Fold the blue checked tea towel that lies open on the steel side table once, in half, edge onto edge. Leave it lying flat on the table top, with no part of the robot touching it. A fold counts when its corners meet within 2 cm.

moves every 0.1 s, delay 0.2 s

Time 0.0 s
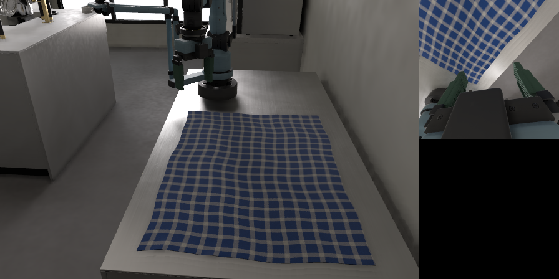C529 R486595494500600500424500435094

hold
R502500496500498500500
R506500490499495500500
R511500481498491501500
R515500474498488501500
R519502466497485502500
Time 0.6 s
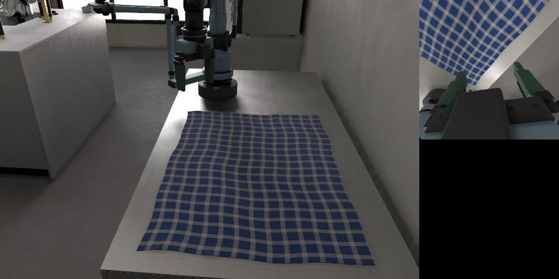C529 R487595492500600499427499432094

R523505459496482502500
R525509456496480502500
R524511458496481502500
R524512459495483502500
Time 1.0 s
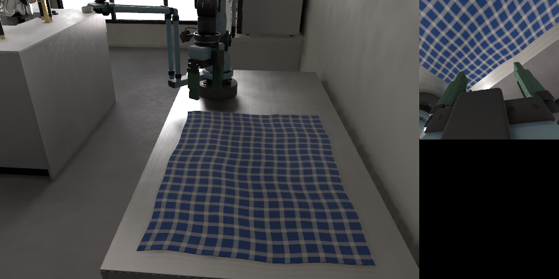C529 R496596477498600495444495417094

R523513461495484501500
R521514462496485501500
R521516463496486502500
R519517464496488502500
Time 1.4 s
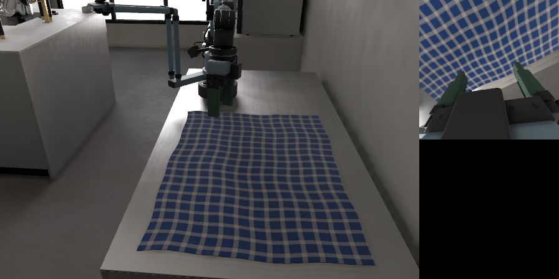C529 R505601461498599489466489407094

R518519465496490501500
R516520467496492501500
R516520469496492501500
R514520470496494501500
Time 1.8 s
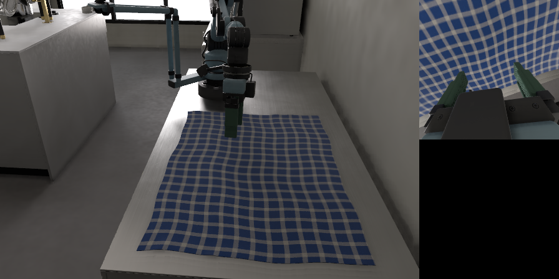C529 R513608446498599483482483403094

R513521471496495501500
R513524473496497500500
R512526474496498500500
R509527477496500500500
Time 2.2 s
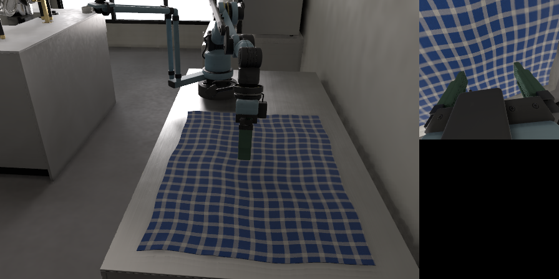C529 R519617434498598478491478403094

R507527482497500500500
R505523487498500500500
R504518491498500500500
R502511494
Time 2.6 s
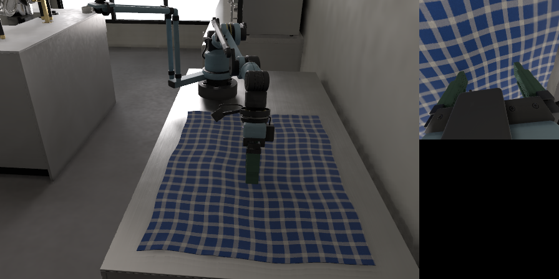C529 R522628425498597474492474404094

hold
hold
hold
R500502500
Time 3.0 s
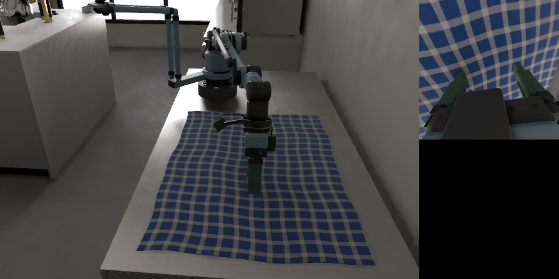C529 R523632423498596473492473404094

R500505500
R500506500
R500504501
R500502503501500500500
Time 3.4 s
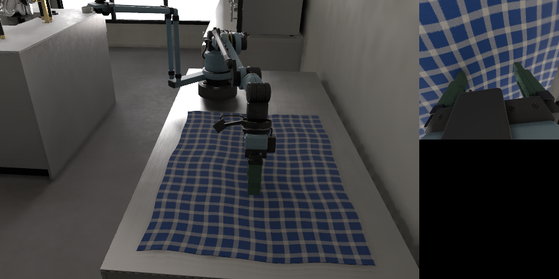C529 R523633423498596473491473404094

R501503504502500500500
R501503506503500500500
R501503508504500500500
R501504511505500500500
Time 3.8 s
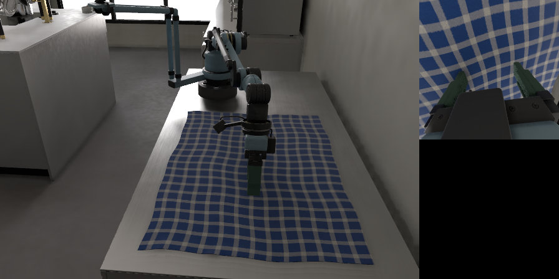C529 R523634424498597475491474404094

R502504512506500499500
R502505513506500499500
R501505513506500499500
R501505513506500500500
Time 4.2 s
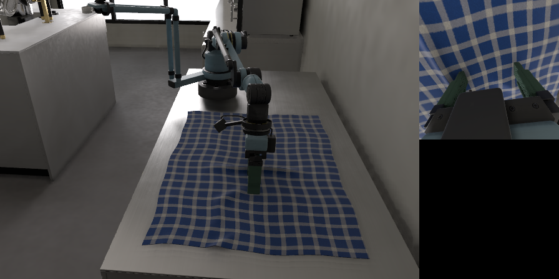C529 R524635429499598482491482402094

R501505512506500500500
R502505513506500499500
R502505512506500499500
R501504511505500500500
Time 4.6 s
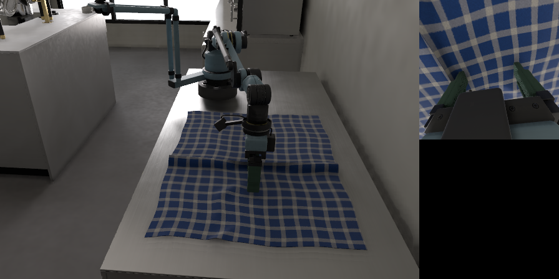C529 R524636434499600491491491401094

R501504510505500500500
R501503508504500500500
R501503505
R500502503501500500500
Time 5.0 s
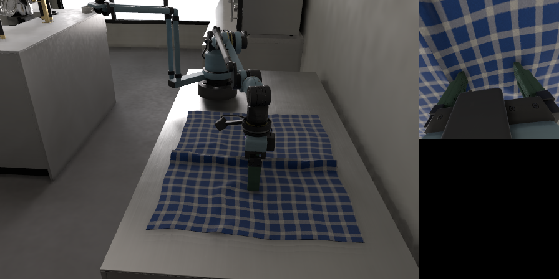C529 R525637438500600499491499400094

hold
hold
hold
R500501500500500500490
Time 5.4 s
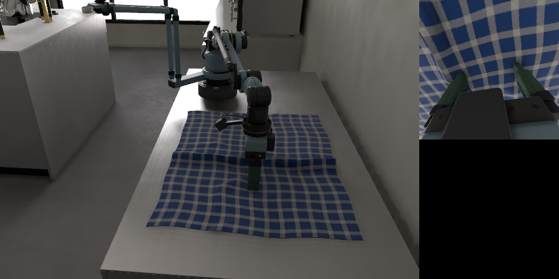C529 R525637439500600500491500400094

R500501500500500500490
R500502500500500500490
hold
R500501500500500500497
hold
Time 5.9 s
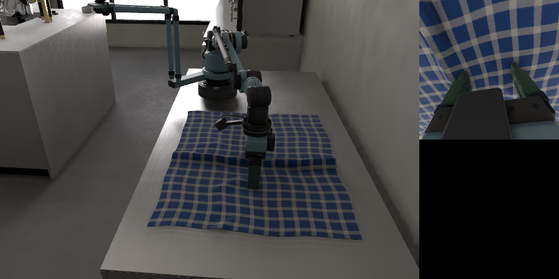C529 R525637439500600500491500400084

hold
hold
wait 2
R500501500500500500490
hold
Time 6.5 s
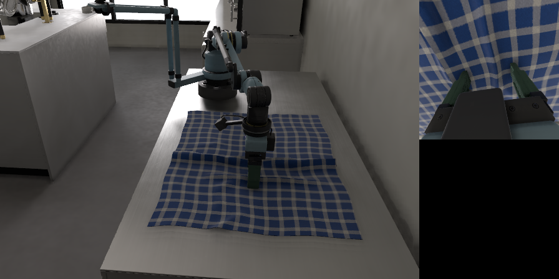C529 R525637439500600500491500400081

R500501500500500500497
hold
hold
hold
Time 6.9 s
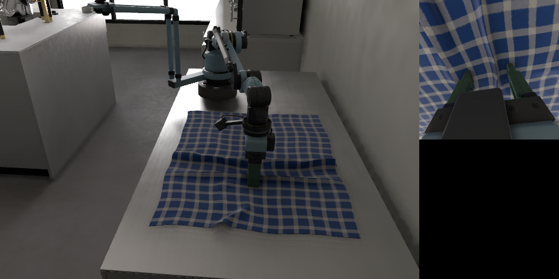C529 R525637439500600500491500400069

R500501500500500500490
hold
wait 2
R500501500500500500490
R500501500500500500490
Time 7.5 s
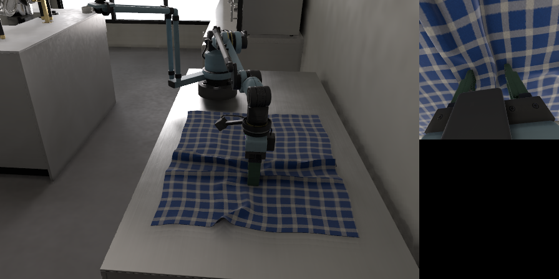C529 R525637439500600500491500400059

R500502500500500500497
hold
hold
hold
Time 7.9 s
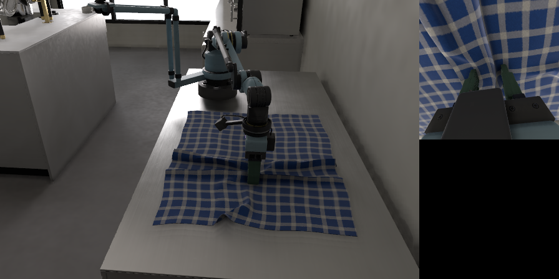C529 R525637439500600500491500400046

R500501500500500500490
hold
R500502500500500500497
hold
hold
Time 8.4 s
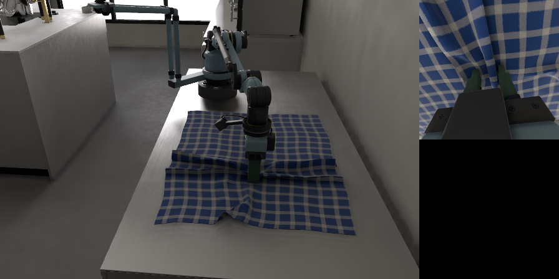C529 R525637439500600500491500400036

hold
R499501500500500500490
hold
hold
hold
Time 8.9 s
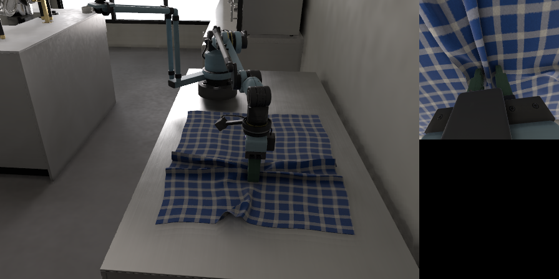C529 R525637439500600500491500400023

R500502500500500500490
R500502500500500500490
R500502500500500500497
hold
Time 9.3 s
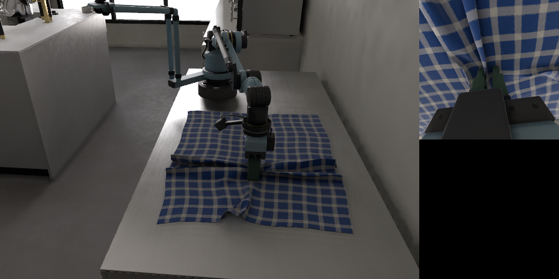C529 R525637439500600500491500400014

hold
hold
hold
hold
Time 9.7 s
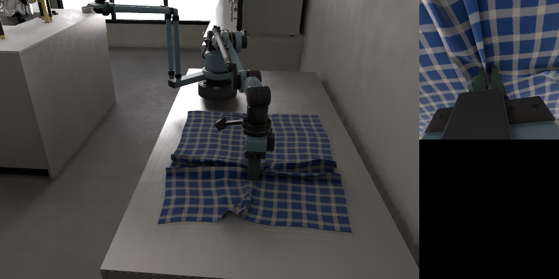C529 R525637439500600500491500400012

R500502500500500500494
R500502500500500500494
R500501501501500500495
hold
hold
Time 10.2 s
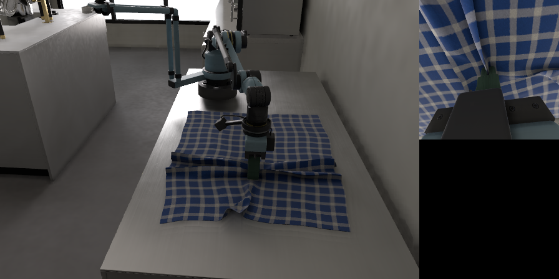C529 R525637439500600500491500400003

hold
hold
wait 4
R500499501
R500495502
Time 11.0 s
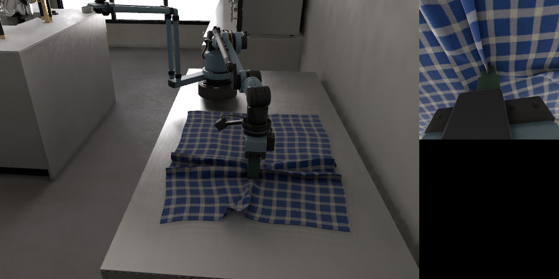C529 R525637439500600500491500400002

R501490504
R501487506
R501486509
R501487512
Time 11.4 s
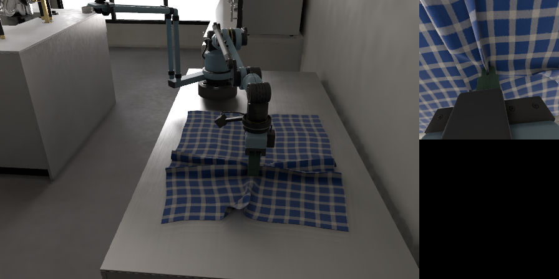C529 R525635441500600500491500400002

R502488515
R502491518
R501493520
R501494521
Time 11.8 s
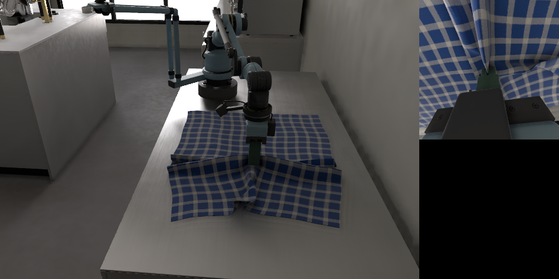C529 R525630446500600500491500400002

R502495521
R502497522
R502499522
R502500522
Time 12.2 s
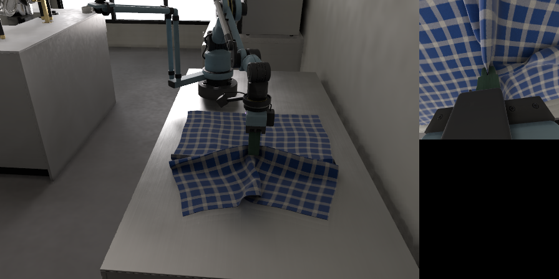C529 R526627454500600500491500400002

R502502521
R502503521
R502504520
R502504520
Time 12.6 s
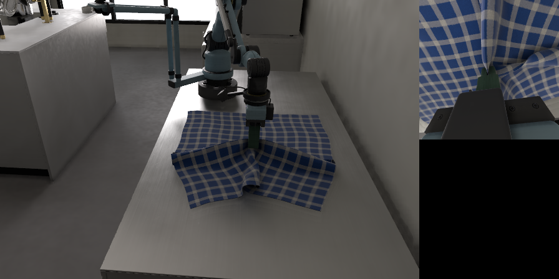C529 R527628463500600500491500400002

R502506519
R503507518
R502508516
R502509513
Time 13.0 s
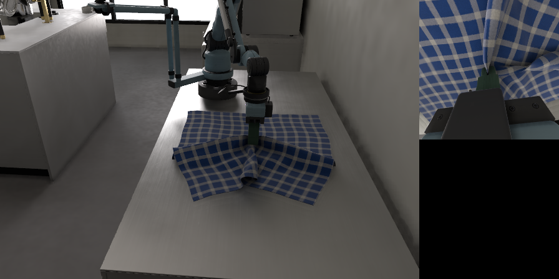C529 R528630471500600500491500400002

R501508510
R500506507
R500503504
R500501501
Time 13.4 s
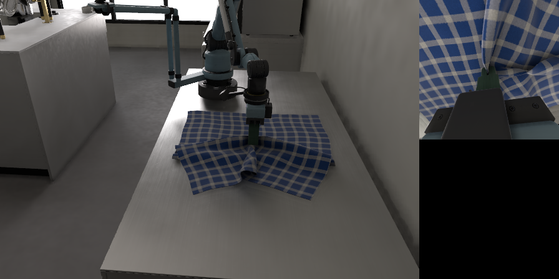C529 R528633476500600500491500400002

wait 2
R500500500500500500540
R500500500500500500540
R500500500500500500540
R500500500500500500540
R500500500500500500540
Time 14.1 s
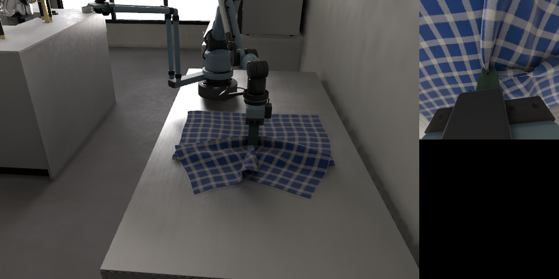C529 R528634477500600500491500400002

R500500500500500500530
hold
hold
hold
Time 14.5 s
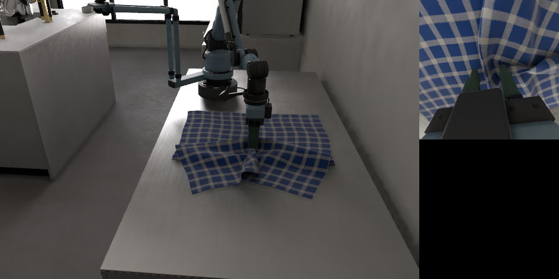C529 R528634477500600500491500400042

hold
R500492499500501500500
R499483499500503500500
R499474498500505500500
R498470497500507500500
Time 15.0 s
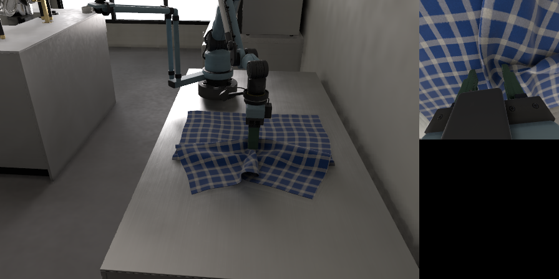C529 R528633477500600500491500400050

R498473496500509500500
R497480494499512500500
R495487492499514500500
R492491490499515500500
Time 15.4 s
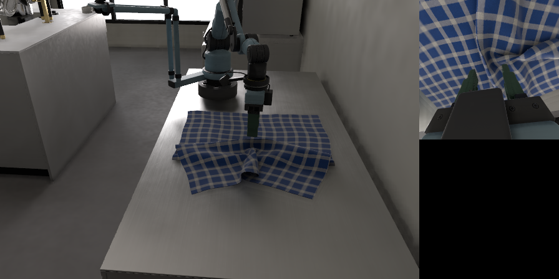C529 R528622476500600500481501402050

R491493487499516500500
R490494486498518500500
R489495484498519500500
R487495483498519500500
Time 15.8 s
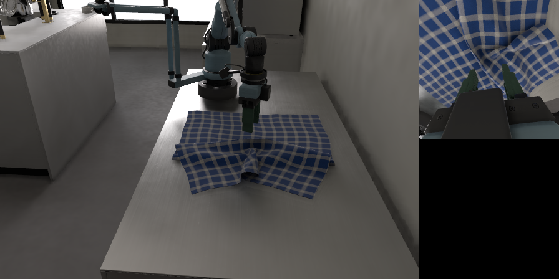C529 R525617472500600499461499408050

R486495482497519500500
R485496482497519500500
R485497481497520500500
R486498480497520500500
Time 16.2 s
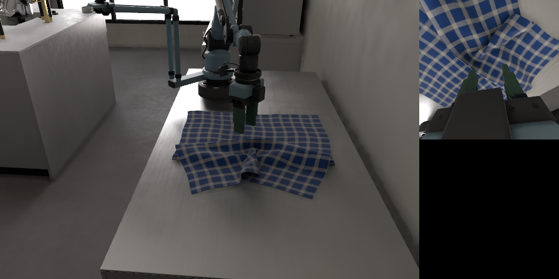C529 R520615465500600496438497422050

R485499481497520500500
R485499482497519499500
R486500482497519499500
R486500483497519499500
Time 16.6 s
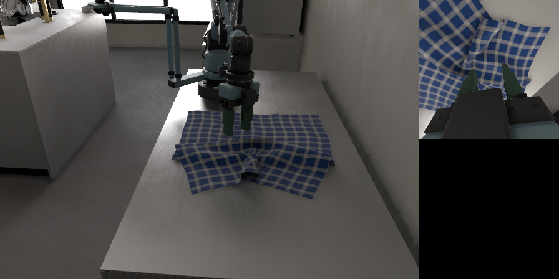C529 R514614457498600492418494442050

R487500484497519500500
R486501484496519500500
R486503483496519499500
R486504483496519499500
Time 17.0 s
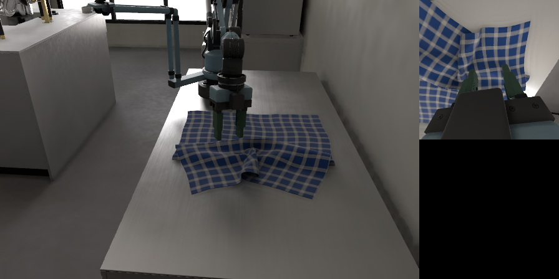C529 R508614450497599489406493467050

R486504483496519499500
R485505483496519499500
R485507484496519499500
R485508484496518499500
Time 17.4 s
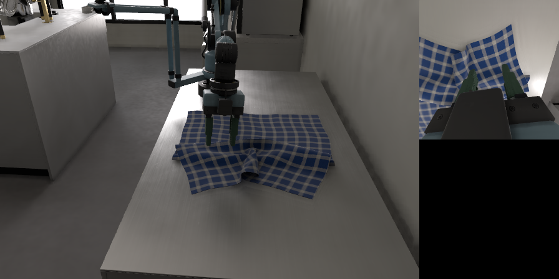C529 R503615443494599485400493494050

R486510484496517499500
R487511483496517499500
R489512483496516500500
R490513484496515500500
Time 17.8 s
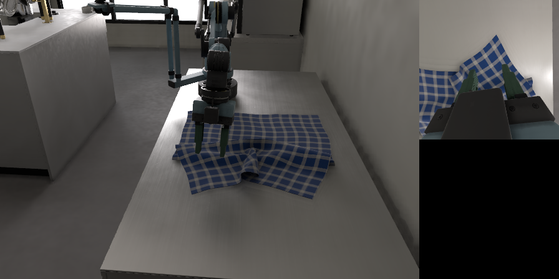C529 R497619436492598482402495520050

R492518486496513499500
R493522489497510499500
R495522492498506499500
R497518494498504499500
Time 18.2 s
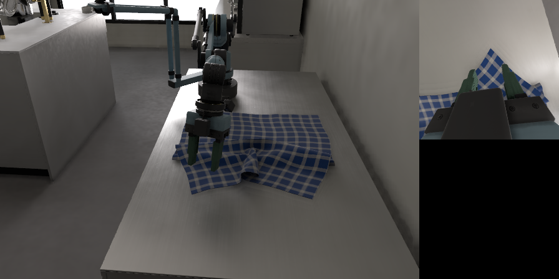C529 R493624430488597479409498541050

R499511497
R499504499500501500500
hold
R500500500
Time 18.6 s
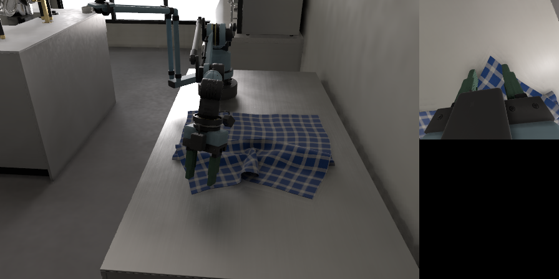C529 R492632427488597477412500547050

hold
R499502500500501500500
R497505500500503500500
R496508501500503500500
